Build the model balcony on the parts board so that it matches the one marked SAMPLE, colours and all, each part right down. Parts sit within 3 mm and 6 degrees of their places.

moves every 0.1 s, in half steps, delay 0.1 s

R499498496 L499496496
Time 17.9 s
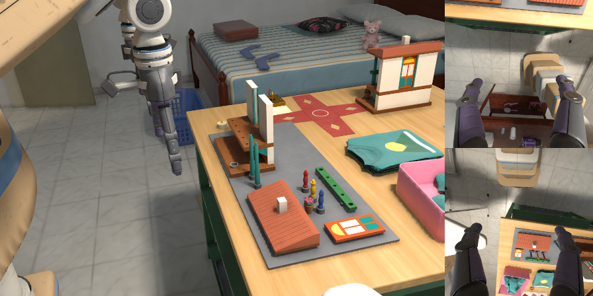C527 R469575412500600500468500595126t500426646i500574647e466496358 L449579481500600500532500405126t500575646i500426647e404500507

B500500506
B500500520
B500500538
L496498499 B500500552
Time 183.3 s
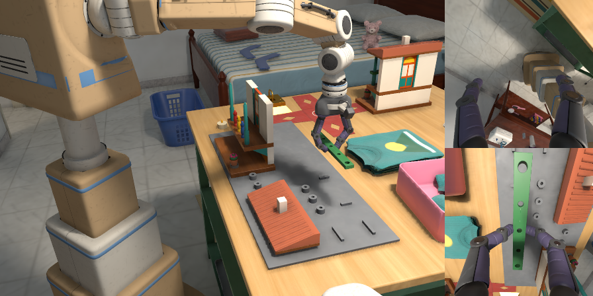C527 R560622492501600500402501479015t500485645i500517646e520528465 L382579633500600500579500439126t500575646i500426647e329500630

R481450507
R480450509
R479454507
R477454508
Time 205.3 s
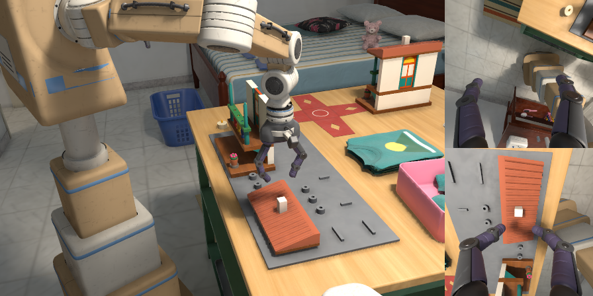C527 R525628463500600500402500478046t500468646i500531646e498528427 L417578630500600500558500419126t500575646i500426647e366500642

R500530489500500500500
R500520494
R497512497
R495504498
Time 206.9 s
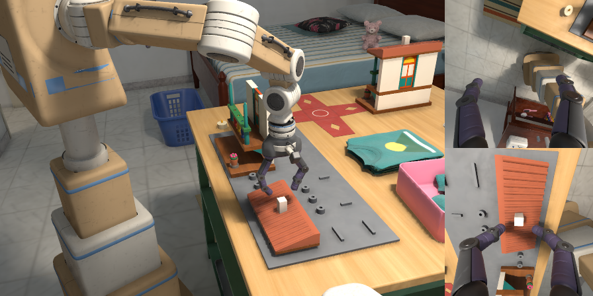C527 R525634461500600500402500478046t500468646i500531646e498531428 L417579630500600500558500419126t500575646i500426647e366500642

R497508499
R497508499
R497508499
R496510499
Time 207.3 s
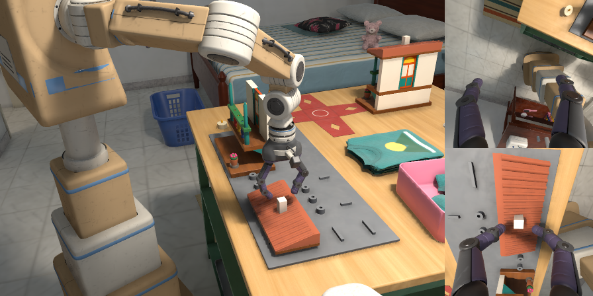C527 R525637461500600500402500478046t500468646i500531646e499532428 L417579630500600500558500419126t500575646i500426647e366500642

R496508499
R498508501
R498508501
R498508501
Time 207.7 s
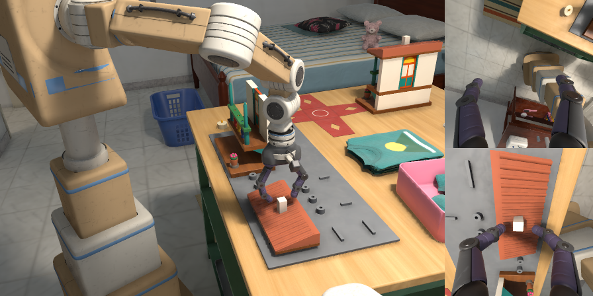C527 R525640461500600500402500478046t500468646i500531646e499533429 L417579630500600500558500419126t500575646i500426647e366500642

R498508501
R497508499
R497508497
R497508497
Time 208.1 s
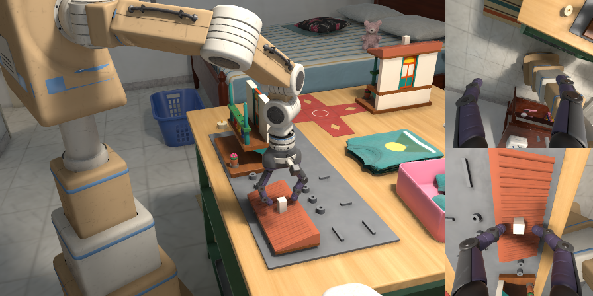C527 R525642461500600500402500478046t500468646i500531646e499535430 L417579630500600500558500419126t500575646i500426647e366500642

hold
hold
hold
R498498501t500504500i500495500
R501498502
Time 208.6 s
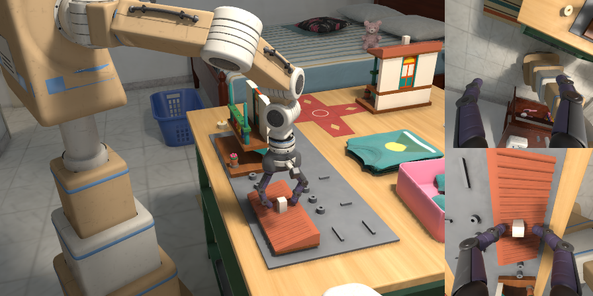C527 R525643461500600500402500478046t500468646i500531646e499535430 L417579630500600500558500419126t500575646i500426647e366500642

Rt500504500
Rt500504500i500495500
Rt500504500i500496500
Rt500504500i500496500
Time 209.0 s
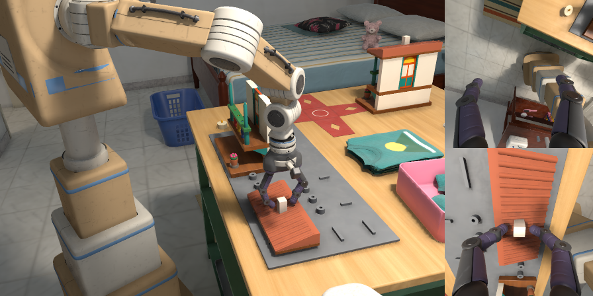C527 R525643461500600500402500478035t500474646i500525646e499535431 L417579630500600500558500419126t500575646i500426647e366500642

Rt500504500i500496500
Rt500504500i500496500
Rt500504500i500496500
Rt500504500i500496500
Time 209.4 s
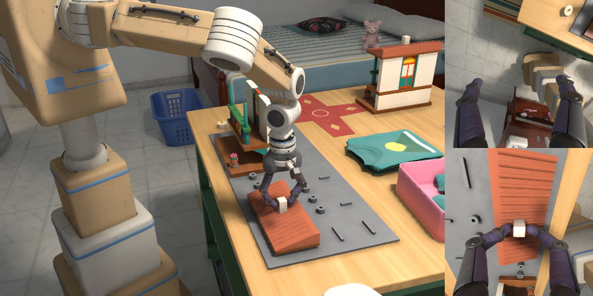C527 R525643461500600500402500478024t500479646i500520646e499535431 L417579630500600500558500419126t500575646i500426647e366500642

Rt500504500i500496500
Rt500504500i500496500
Rt500504500i500501500
Rt500499500i500499500
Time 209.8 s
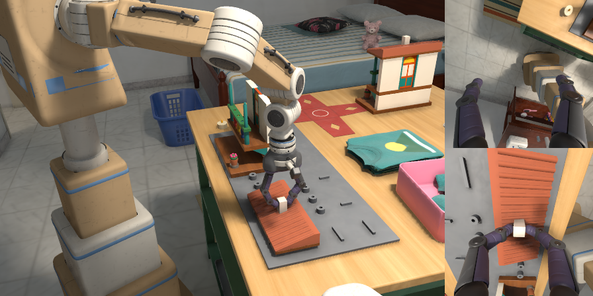C527 R525643461500600500402500478018t500483646i500518647e499535431 L417579630500600500558500419126t500575646i500426647e366500642

Rt500509496i500483493
Rt500520490i500468484
Rt500527486i500461476
Ri500463477
Rt500526486i500462477
R498492501
R498490501
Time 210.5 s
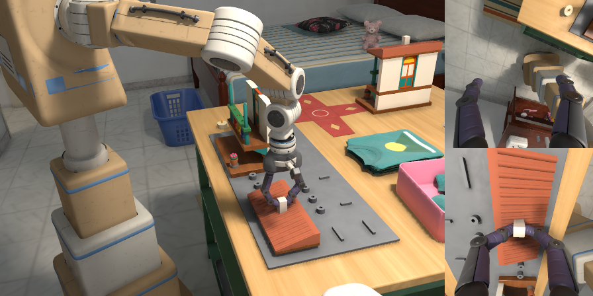C527 R525643461500600500402500478013t500485645i500515646e499535431 L417579630500600500558500419126t500575646i500426647e366500642

R498484501
R498478501
R498470501
R496466501
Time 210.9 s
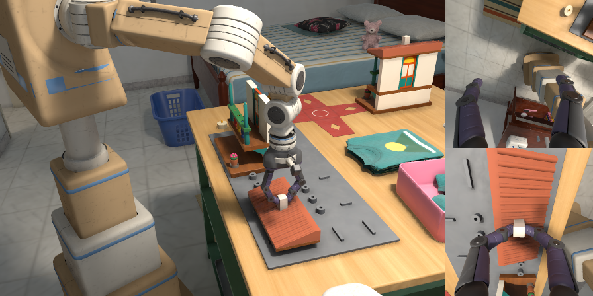C527 R525640461500600500402500478013t500485645i500515646e499534429 L417579630500600500558500419126t500575646i500426647e366500642

R499466503
R498468501
R498470501
R498474501
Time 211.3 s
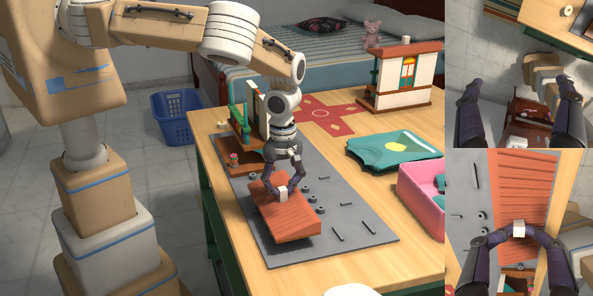C527 R526634461500600500402500478013t500485645i500515646e498531427 L417579630500600500558500419126t500575646i500426647e366500642

R498480501
R498486501
R498490501
hold
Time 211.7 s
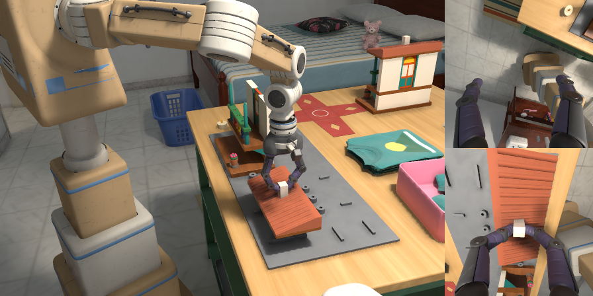C527 R526632461500600500402500478013t500485645i500515646e498531427 L417579630500600500558500419126t500575646i500426647e366500642

hold
hold
hold
R496490501
R496486501
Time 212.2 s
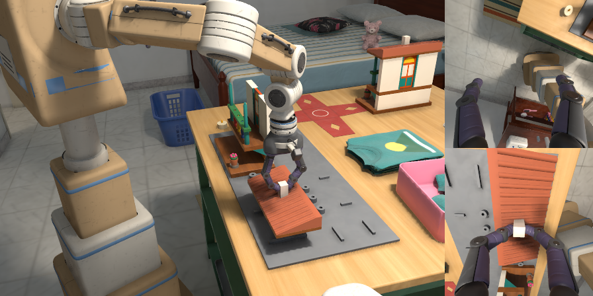C527 R526632461500600500402500478013t500485645i500515646e498530427 L417579630500600500558500419126t500575646i500426647e366500642

R498480501
R498474501
R498466501
R498460501
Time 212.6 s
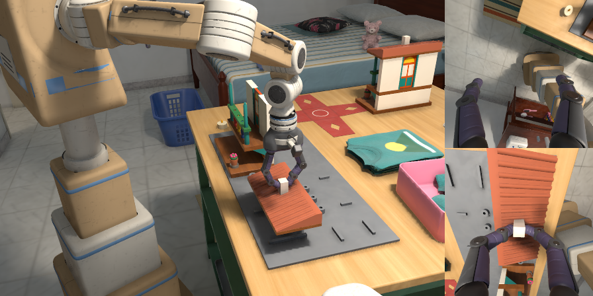C527 R526628461500600500402500478013t500485645i500515646e497529426 L417579630500600500558500419126t500575646i500426647e366500642

R497456503
R498452505
R498452505
R498452505
